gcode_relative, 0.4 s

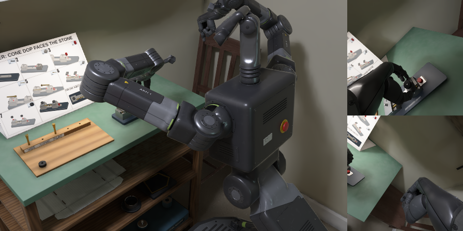R 431 -235 254, 0 -1 -100, 100 0 0, 0, tips 22 44 80, 18 48 125, 6 44 75, -10 40 66, -22 38 59. L 499 67 73, -1 0 -100, -98 17 1, 35, tips 15 -22 124, 23 -72 126, 6 -72 125, -10 -41 65, -21 -38 59. Camera -457 898 810, 57 -61 -55, -72 -69 2

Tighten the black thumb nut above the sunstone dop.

T1 G91 G1 X0.7 Y-1.0 Z-0.5
T2 G91 G1 X1.0 Y-0.9 Z-0.6 A0.1 B-0.2 C46.7 S35.4
T2 M100 (ring) 0.0 1.1 0.3
